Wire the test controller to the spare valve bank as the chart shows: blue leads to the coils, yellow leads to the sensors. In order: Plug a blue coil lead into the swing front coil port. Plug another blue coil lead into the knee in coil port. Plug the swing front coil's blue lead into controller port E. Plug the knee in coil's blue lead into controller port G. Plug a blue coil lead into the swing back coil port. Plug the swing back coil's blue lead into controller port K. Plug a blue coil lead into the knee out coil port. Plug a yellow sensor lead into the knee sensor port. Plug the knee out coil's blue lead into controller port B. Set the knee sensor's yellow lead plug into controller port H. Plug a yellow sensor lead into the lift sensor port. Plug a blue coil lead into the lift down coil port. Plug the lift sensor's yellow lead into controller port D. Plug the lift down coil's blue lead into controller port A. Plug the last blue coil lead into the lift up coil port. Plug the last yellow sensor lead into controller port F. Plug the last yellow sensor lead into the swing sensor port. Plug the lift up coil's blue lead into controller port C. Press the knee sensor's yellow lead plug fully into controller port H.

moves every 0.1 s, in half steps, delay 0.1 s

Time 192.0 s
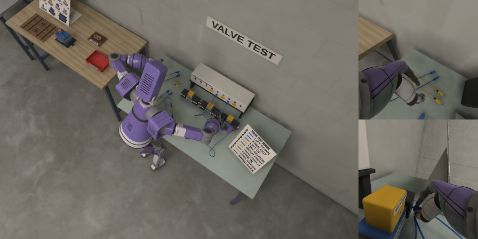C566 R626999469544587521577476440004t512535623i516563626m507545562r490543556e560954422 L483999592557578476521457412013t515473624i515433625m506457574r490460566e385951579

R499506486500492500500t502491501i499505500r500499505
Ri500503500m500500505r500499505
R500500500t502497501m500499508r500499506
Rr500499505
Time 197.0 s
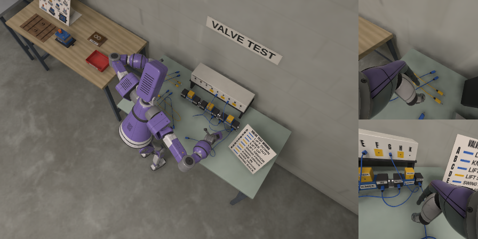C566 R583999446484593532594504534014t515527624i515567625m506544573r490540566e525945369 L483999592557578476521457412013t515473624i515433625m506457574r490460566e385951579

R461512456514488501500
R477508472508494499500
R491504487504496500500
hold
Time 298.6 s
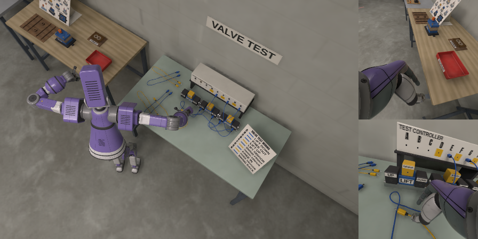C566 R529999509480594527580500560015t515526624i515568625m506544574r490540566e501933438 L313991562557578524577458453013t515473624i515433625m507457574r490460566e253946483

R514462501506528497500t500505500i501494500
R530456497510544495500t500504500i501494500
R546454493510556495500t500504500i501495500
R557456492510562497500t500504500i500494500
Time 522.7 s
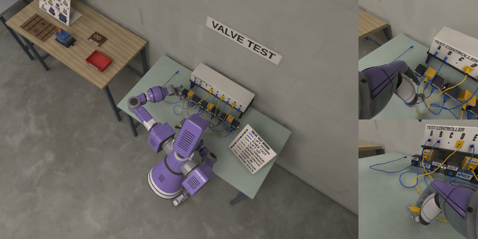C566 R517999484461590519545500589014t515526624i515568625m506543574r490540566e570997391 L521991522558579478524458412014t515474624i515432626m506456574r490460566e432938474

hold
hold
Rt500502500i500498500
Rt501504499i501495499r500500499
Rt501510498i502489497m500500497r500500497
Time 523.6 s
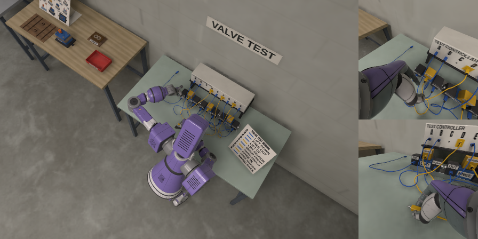C566 R517999484461590520545500589003t516533623i516560623m507543571r490540563e570997391 L521991522558579478524458412014t515474624i515432626m506456574r490460566e432938474

R500498502i501492498m500500497r500500497
R502494502t500510497i501490497m500500497r500500497
R502486502m500500497
R502478502t501512497i502489497m500500497r500501497
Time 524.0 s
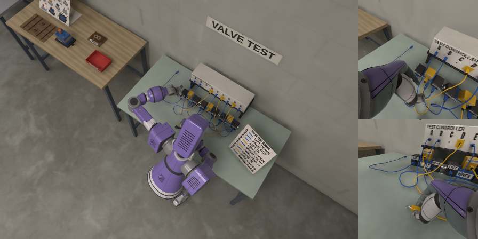C566 R517999484461590520545500589002t515534623i516559624m507543567r490541559e570997391 L521991522558579478524458412014t515474624i515432626m506456574r490460566e432938474

R502468502t502512496i502489496m500500497
R504460500t502513496i502488496m500501498e517486506
R504456498t502514496i502486495m500501498r500501499e521484508
R504456496m500501499
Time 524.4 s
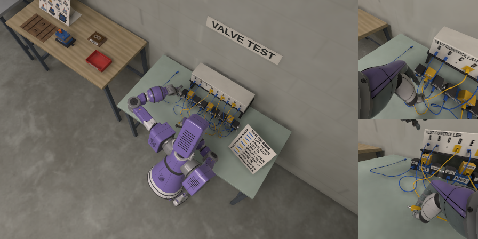C566 R518999484461590520545500589001t515535623i516559624m507544564r490541557e572995392 L521991522558578478524458412014t515474624i515432626m506456574r490460566e432938474

R504462498t501515495i502485494r500502499
R504472498t502516494i503484494
R504486500
R502496500t502517494i503483494
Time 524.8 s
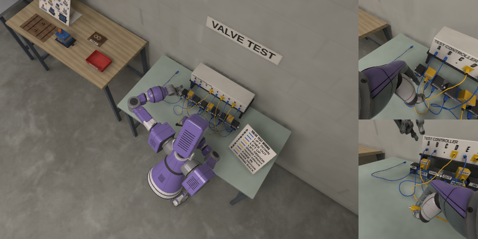C566 R519999484461590520545500589001t515535623i517559624m507545563r490544555e575993393 L521991522558578478524458412014t515474624i515432626m506456574r490460566e432938474

Ri502482493
hold
Rt503518494
Rt503518493i503481492
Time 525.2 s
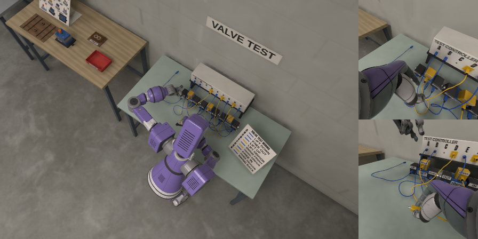C566 R519999484461590520545500589001t515535623i516558625m507545563r490544555e575993393 L521991522558579478524458412014t515474624i515432626m506456574r490460566e432938474

hold
R498500500t503519493
hold
hold
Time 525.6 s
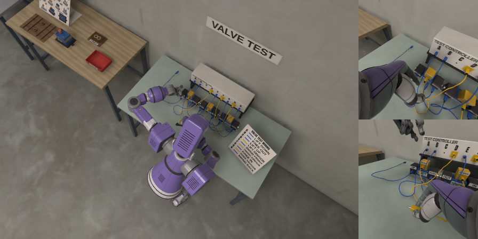C566 R519999484461590520545500589001t515535623i516558625m507545563r490544555e575993393 L521991522558579478524458412014t515474624i515432626m506456574r490460566e432938474

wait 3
R504488500500502500500
R512472499500506500500
R532454497500518500500e518486502
R554444494498530500500e535470506
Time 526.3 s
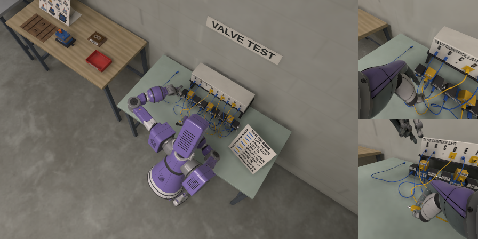C566 R520999484461590520547500588001t515535623i516558625m507545563r490544555e576993393 L521991522558578478524458412014t515474624i515432626m506456574r490460566e432938474

R573442488496540502500e549456509
R585444483496546502500e553454506
R592450478496550502500e553452503
R590460478496550502500e546452501
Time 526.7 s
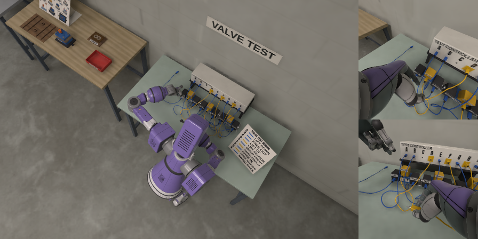C566 R534999482467590529569502573001t516535623i516558625m507545563r490544555e585985395 L521991522558578478524458412014t515474624i515432626m506456574r490460566e432938474

R593466482496550502500e542452502
R595470486496552502500e538450502
R599474488496554504500e532462499
R599476486498554504500e521478494
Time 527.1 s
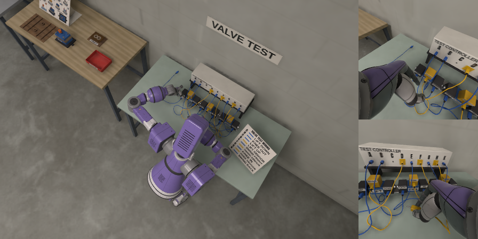C566 R554999478477590538590505544001t516535623i516558625m507545563r490544555e594975395 L521991522558578478524458412014t515474624i515432626m506456574r490460566e432938474

R595484484498552502500
R593486482498552502500
R591496484498552504500
R593502486500554504500
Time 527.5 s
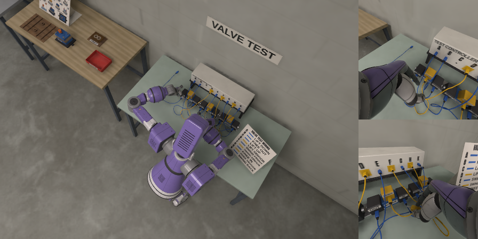C566 R574999475489590543599508507001t516535623i516558625m507545563r490544555e598973393 L521991522558578478524458412014t515474624i515432626m506456574r490460566e432938474

R593510490500552502500e504498498
R593516490500552502500e502496500
R593522490500552504500
R592534492500550504500
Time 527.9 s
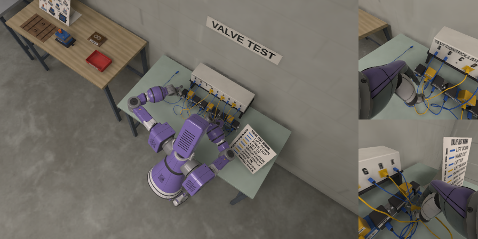C566 R595999473504589545595511470001t516535623i516558625m507545563r490544555e598973392 L521991522558579478524458412014t515474624i515432626m506456574r490460566e432938474

R584546495502544502500
R570552499502536500500
R544546501502524500500t502519493i504480491
R521536504500512500500
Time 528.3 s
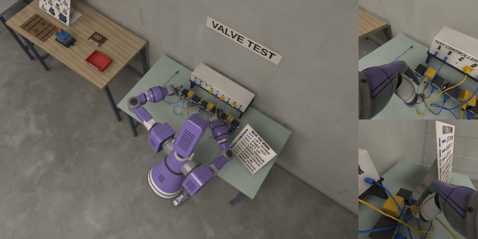C566 R613999472516589542579514441001t516535623i516558625m507545563r490544555e596975393 L521991522558579478524458412014t515474624i515432626m506456574r490460566e432938474

R505528506e493498507
R495522509e497494508
R491512509e497492508
R489508509e495492509
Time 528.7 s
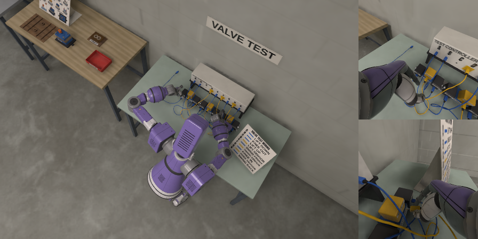C566 R615999473518589541576514436000t514536623i521558625m507545563r490544555e594975395 L521991522558579478524458412014t515474624i515432626m506456574r490460566e432938474

R491502509t506519493e495490509
R491500507e497492508
R494498505e498494504
Rt507519493i498480491
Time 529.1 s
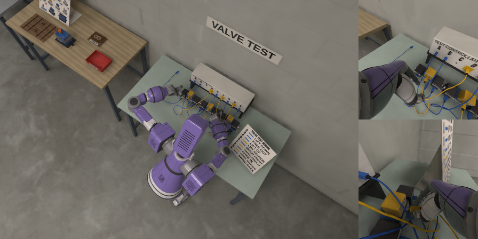C566 R613999474518589541576514437000t514536623i522558625m507545563r490544555e592973397 L521991522558579478524458412014t515474624i515432626m506456574r490460566e432938474

hold
hold
Rt507520492
hold
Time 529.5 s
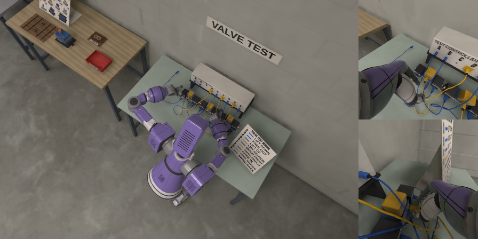C566 R613999475518589541576514437001t516535624i521558625m507545563r490544555e592973397 L521991522558579478524458412014t515474624i515432626m506456574r490460566e432938474

hold
hold
hold
hold
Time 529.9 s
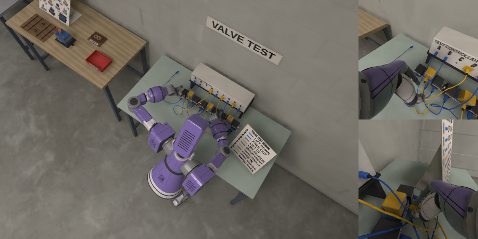C566 R613999475518589541576514437001t518535624i521558625m507545563r490544555e592973397 L521991522558579478524458412014t515474624i515432626m506456574r490460566e432938474

hold
R500500502500518518500e494474519
R500498504498534534500e486454536
R501494506497532530500t505520492
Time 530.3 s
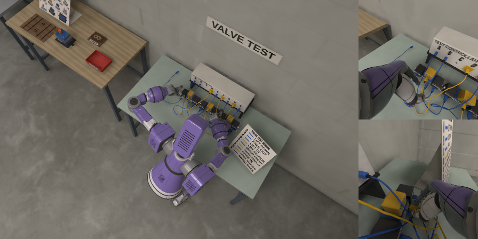C566 R613999474516590540573517433001t518535624i521558625m507545563r490544555e592971399 L521991522558579478524458412014t515474624i515432626m506456574r490460566e432938474

R500498504498518518500e490476521
R502498504501506508500
R507498505
R507498507
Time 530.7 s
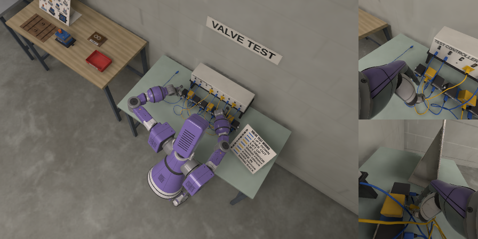C566 R613999475508592537558526423001t520535624i521558625m507545563r490544555e590965404 L521991522558579478524458412014t515474624i515432626m506456574r490460566e432938474

R505500508
R505500508t497521492i499481492
R507500507
hold
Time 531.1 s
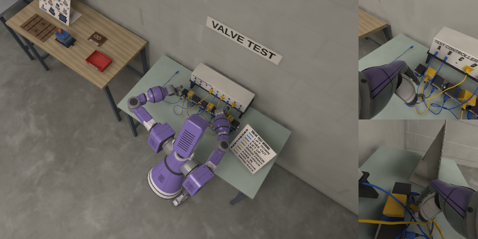C566 R613999476507592537558527423001t520535624i520558625m507545563r490544555e588964405 L521991522558578478524458412014t515474624i515432626m506456574r490460566e432938474

R505502506
hold
hold
R500500502500500500500
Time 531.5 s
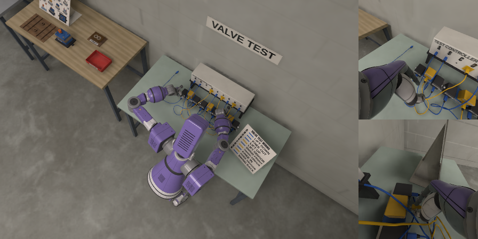C566 R614999477507592538558527423000t513539623i520558625m507545563r490544555e588964406 L521991522558579478524458412014t515474624i515432626m506456574r490460566e432938474

hold
R500500500500498500500t506520491i500477489
R500502500504488498500t507523490i500475488e519500486
R502502500506478495500i501474487
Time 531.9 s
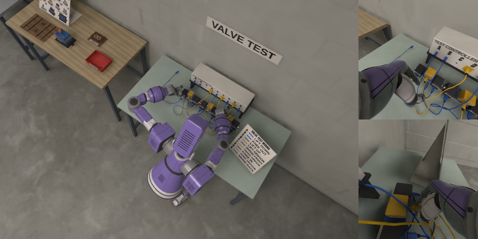C566 R614999477507592538558527423000t512539623i519558625m507545563r490544555e587964406 L521991522558579478524458412014t515474624i515432626m506456574r490460566e432938474

R504502498508472495500t508525489
R504504498508470495500i504474487
R504500498508474495500
R502500498506478495500
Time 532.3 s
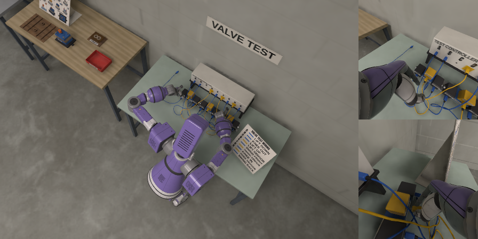C566 R615999477503590543572528436000t511538623i518558625m507545563r490544555e595966399 L521991522558578478524458412014t515474624i515432626m506456574r490460566e432938474

R502500502502492498500
R500500504500502500500
R501498508500506502500
R505498510
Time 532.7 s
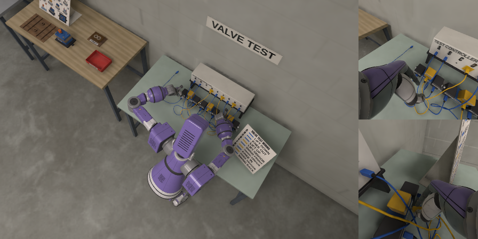C566 R615999477501589545577528443000t510537623i517558625m507545563r490544555e597966396 L521991522558579478524458412014t515474624i515432626m506456574r490460566e432938474

R505500512500504500500
R503502512
R505500512
R507500511t514525489
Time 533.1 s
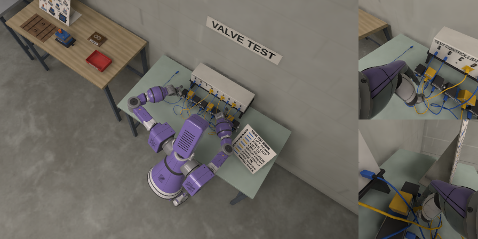C566 R615999479502589545575528441000t506538622i517558625m507545563r490544555e595966398 L521990522558579478524458412014t515474624i515432626m506456574r490460566e432938474

hold
Rt517523490
hold
Rt519523490
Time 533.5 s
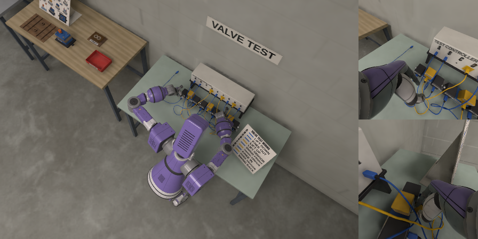C566 R616999480502589545575528441000t504540621i517558625m507545563r490544555e594965399 L521991522558579478524458412014t515474624i515432626m506456574r490460566e432938474

hold
hold
R500498500t520522491i504475488
R498498496t520521492i504477489
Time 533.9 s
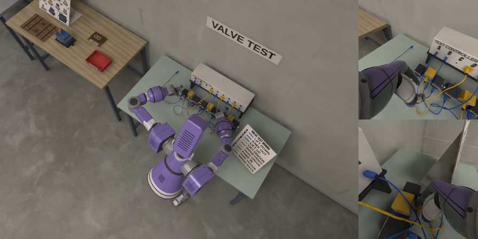C566 R616999480502589545575528441000t504540621i517558625m507545563r490544555e594965399 L521991522558578478524458412014t515474624i515432626m506456574r490460566e432938474

R495498492t519520492i503478490
R493498489t519520492i504478490
R491498487i504479491
R491498487t513521492
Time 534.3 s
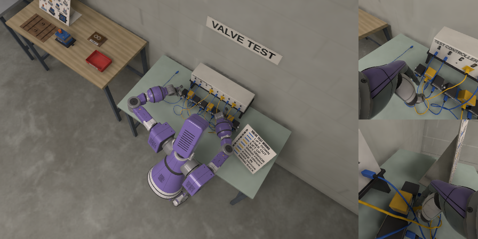C566 R614999478502589545576528441000t511537623i517558625m507545563r490544555e596966398 L521991522558578478524458412014t515474624i515432626m506456574r490460566e432938474

R495500490t503522491i504477490
hold
Rt497522492i504478491
hold
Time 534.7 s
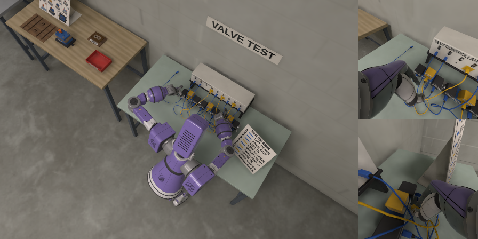C566 R613999476502589545575528441001t519536624i516559625m507545563r490544555e598967396 L521991522558578478524458412014t515474624i515432626m506456574r490460566e432938474

hold
hold
hold
hold
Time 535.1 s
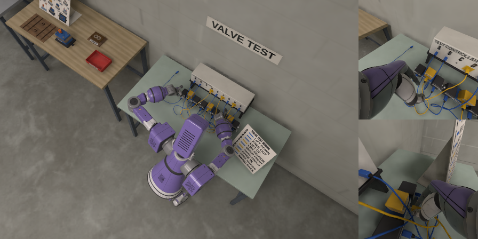C566 R613999476502589545575528441001t515536624i517559625m507545563r490544555e598967396 L521991522558579478524458412014t515474624i515432626m506456574r490460566e432938474

hold
R489498489500498500500
R476496478500496500500e518500482
R453492471498486498500e524502475
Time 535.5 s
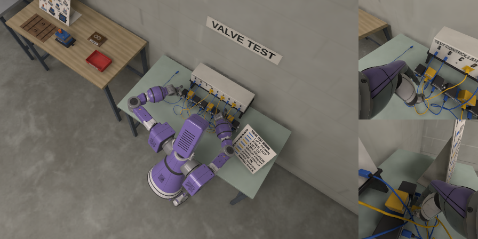C566 R612999476502589545576528441001t515536624i517559625m507545563r490544555e598967395 L521991522558578478524458412014t515474624i515432626m506456574r490460566e432938474

R430490469495474494500e520502478
R413494477493462493500
R411498493493454493500t505522491
R406506504493450491500
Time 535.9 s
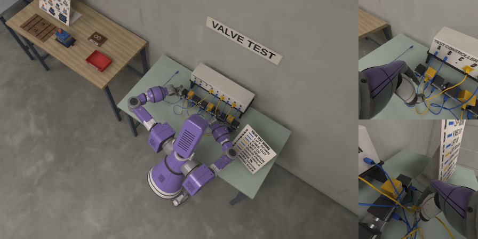C566 R599999470498590543585524454001t515536624i517559625m507545563r490544555e602968391 L521991522558578478524458412014t515474624i515432626m506456574r490460566e432938474

R405512510493448489500
R409516512495450488500e480498522
R413518513497450490500e482496522
R413522517497448490500e474514519
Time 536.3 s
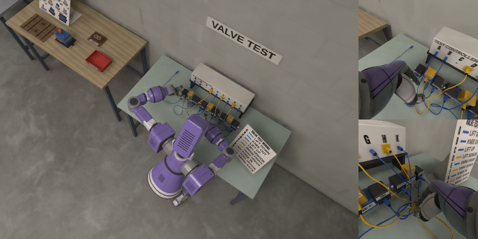C566 R580999471491593537598515487001t515536624i517559625m507545563r490544555e599968394 L521991522558579478524458412014t515474624i515432626m506456574r490460566e432938474

R416528519497450488500e465542510
R416538521501450488500e456560501
R420544521503450490500e455568493
R428552520503456490500e453564489
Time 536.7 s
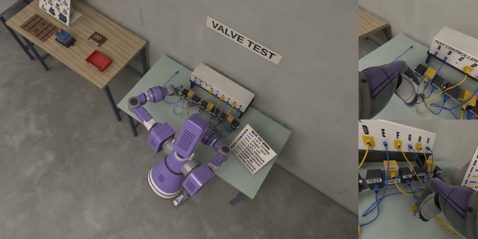C566 R561999474486594531597507524001t515536624i517559626m507545563r490544555e592975397 L521991522558579478524458412014t515474624i515432626m506456574r490460566e432938474

R437558517503464492500e453560489
R459550512504476496500e462550484
R482538504502488498500t506522491e476540480
R498528498e484530482
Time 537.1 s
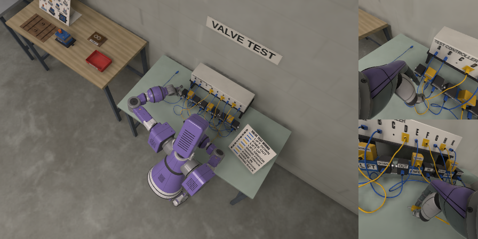C566 R548999478484595528587501549001t515536624i517559626m507545563r490544555e582987394 L521991522558579478524458412014t515474624i515432626m506456574r490460566e432938474

R502522496e488524483
R502516498e491518487
R502512500e491514491
R500508500
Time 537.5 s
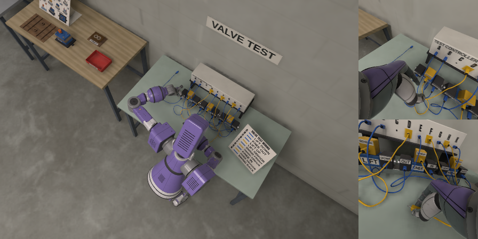C566 R548999477484595528586500550001t518536624i517559626m507545563r490544555e579992391 L521991522558579478524458412014t515474624i515432626m506456574r490460566e432938474

R502504502
hold
hold
hold
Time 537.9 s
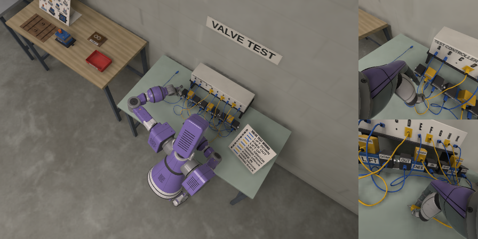C566 R548999477484595528587500550001t518536624i517559625m507545563r490544555e579993391 L521991522558579478524458412014t515474624i515432626m506456574r490460566e432938474

R502502500t501511496i501489496
R504502500t499500500i500499500
R502496500t500499500i500501500
R502488500t501499500i500502500
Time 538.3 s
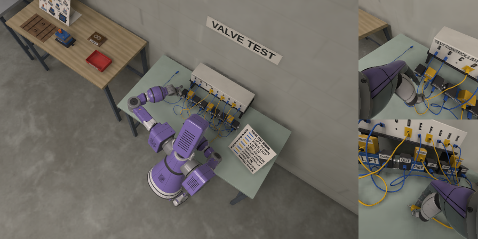C566 R548999477484595528587500550002t517535624i517559626m507545563r490544555e579993390 L521991522558579478524458412014t515474624i515432626m506456574r490460566e432938474

R504474496t501499500i500502500
R509466489502500500500t501498500i500502500
R514464480t499493500i499506500m500499504r500498504
R515466472502500502500t498494500m500498507r500497506
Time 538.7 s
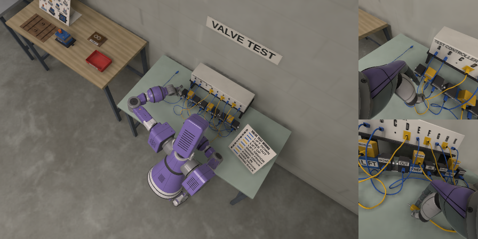C566 R549999476484594528587500550006t518533624i517562626m507545563r490544555e581993390 L521991522558578478524458412014t515474624i515432626m506456574r490460566e432938474

R513474470t497495500m500499508r500498507
R511482475i499501500m499500506r500499506
R508490483m499501504r500499504e519494490
R507494489r500499503
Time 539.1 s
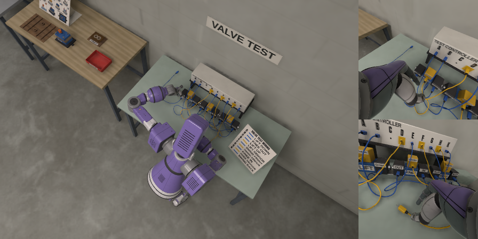C566 R552999471483594530587500550014t516526624i516567626m507543571r490541563e587993385 L521991522558578478524458412014t515474624i515432626m506456574r490460566e432938474

Rm500500502
Rr500500501
hold
hold
R499502506500504500500
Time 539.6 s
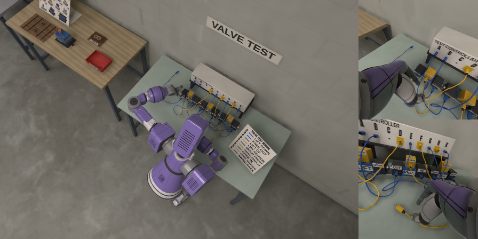C566 R553999469483594529587500550014t515526624i515567626m506543574r490540566e588992385 L521991522558579478524458412014t515474624i515432626m506456574r490460566e432938474

R494506515500508500500
R487514528500514500500
R482522536500518500500
R478528541500520500500
